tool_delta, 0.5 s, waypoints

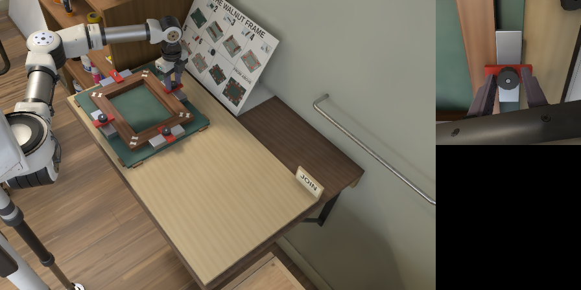R -114 952 1031, 0 100 0, 64 0 77, 37. Base. Camera 1028, 4 78 62, 100 -5 0

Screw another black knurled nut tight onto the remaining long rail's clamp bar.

R500500500500499365500 B500500500
